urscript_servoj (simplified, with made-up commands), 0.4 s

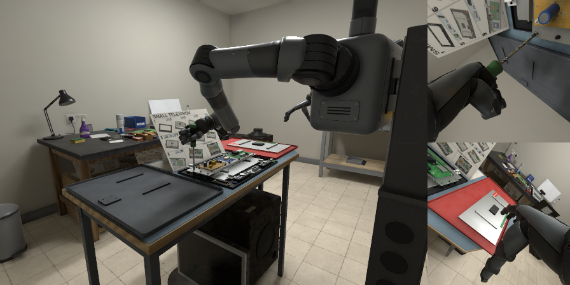R joints 81 120 -104 114 109 -29 -12, 469 -515 183, 0 0 -100, 98 21 0, 96, tips 17 -26 116, 31 121 114, 6 122 115, -20 122 111. L joints 88 41 -112 96 51 -109 50, 575 263 172, -28 94 -21, -93 -21 31, 0, tips 23 -35 94, 25 -44 67, 6 -40 66, -13 -38 59. Torso joints 727. Base. Camera -163 804 370, 70 -68 -22, -70 -72 -1
right: servoj([1.4121, 2.0930, -1.8135, 1.9942, 1.9007, -0.5073, -0.2182])
right: rq_move(0)
right: set_thumb([0.017, -0.026, 0.116])
right: set_index([0.031, 0.121, 0.114])
right: set_middle([0.006, 0.122, 0.115])
right: set_ring([-0.020, 0.122, 0.111])
left: servoj([1.5331, 0.7200, -1.9608, 1.6770, 0.8954, -1.8972, 0.8764])
left: rq_move(255)
left: set_thumb([0.023, -0.035, 0.094])
left: set_index([0.025, -0.044, 0.067])
left: set_middle([0.006, -0.040, 0.066])
left: set_ring([-0.013, -0.038, 0.059])
set_torso([0.727])
set_base([0.000, 0.000, 0.0000])

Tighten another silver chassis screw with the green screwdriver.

right: servoj([1.4119, 2.0902, -1.8132, 1.9924, 1.8996, -0.5077, -0.2163])
right: set_thumb([0.016, -0.030, 0.114])
right: set_index([0.030, 0.121, 0.114])
left: servoj([1.5384, 0.7397, -1.9822, 1.7101, 0.8420, -1.8513, 0.8585])
left: set_thumb([0.023, -0.036, 0.094])
left: set_index([0.025, -0.045, 0.064])
left: set_middle([0.006, -0.041, 0.060])
set_base([0.000, 0.000, -0.0001])
